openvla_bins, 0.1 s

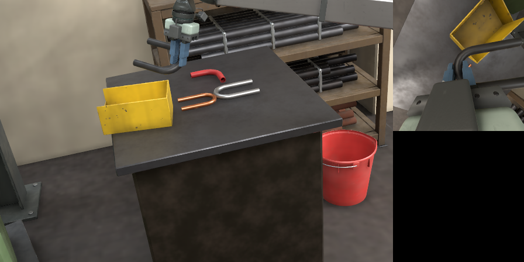R -56 -216 1547, -12 91 40, -85 -30 44, 22. Camera 1490, -13 -87 -48

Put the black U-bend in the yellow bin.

117 130 128 128 114 112 0
